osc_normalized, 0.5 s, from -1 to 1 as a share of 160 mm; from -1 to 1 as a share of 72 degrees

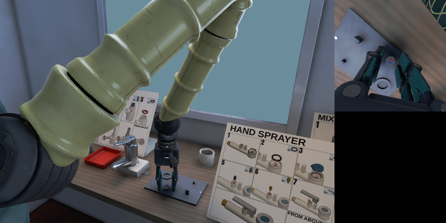R 480 -373 38, 0 0 -100, -15 99 0, 34. Base. Camera -213 -502 556, 93 17 -34, 18 -98 1

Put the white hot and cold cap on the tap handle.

[0.002, 0.003, -0.006, 0.000, 0.000, 0.000, 0.80, 0.000, 0.000, 0.000]
